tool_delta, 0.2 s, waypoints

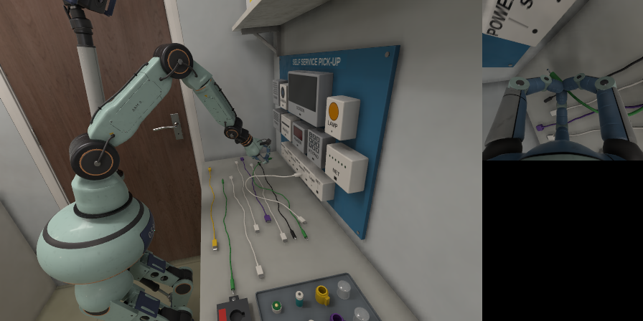R 83 457 982, 56 78 28, -65 62 -43, 1, tips 0 -7 130, 8 3 133, -9 3 132. Base. Camera 539, -4 42 91, 100 9 0

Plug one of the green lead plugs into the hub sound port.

R519500489504509512499t500503499i490496493m510497493 B500500500
